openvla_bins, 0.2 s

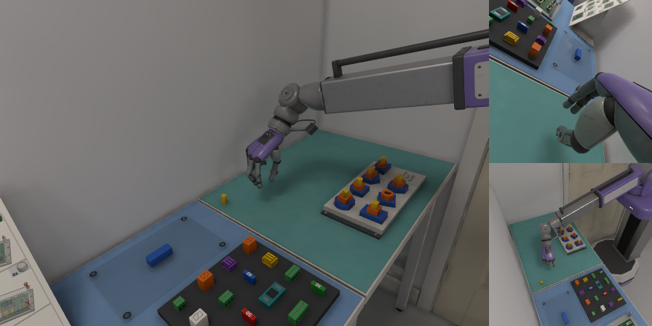R 55 46 847, 5 88 47, -84 29 -45, 29, tips 15 26 122, 24 70 123, 6 70 123, -8 31 78, -18 32 70. Base. Camera 1272, -6 -88 -47

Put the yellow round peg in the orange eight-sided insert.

94 129 135 129 163 145 81 128 128 128 128 128 128 128 128 128 128 128 128 128 128 128 128 128 128
